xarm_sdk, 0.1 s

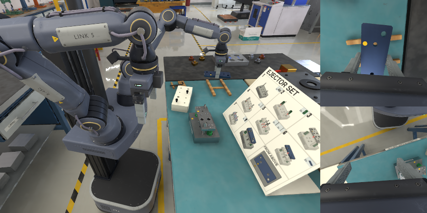R 302 -242 281, 0 0 -100, 0 100 0, 110. L 551 365 107, 0 0 -100, -5 100 0, 58. Base. Camera 433 -616 589, -19 76 -62, 97 22 -2
right.set_servo_cartesian([302.1, -241.7, 280.9, -179.9, -0.1, -180.0])
right.set_gripper_position(850)
left.set_servo_cartesian([551.4, 365.0, 107.1, 179.8, 0.1, -176.9])
left.set_gripper_position(446)
base.move(0.0, 0.0, 0.0)

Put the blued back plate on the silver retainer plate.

right.set_servo_cartesian([302.1, -241.3, 280.7, -180.0, -0.1, -180.0])
left.set_servo_cartesian([544.2, 320.4, 135.1, 179.9, 0.1, -186.4])
left.set_gripper_position(369)
base.move(-0.1, 0.0, 0.0)
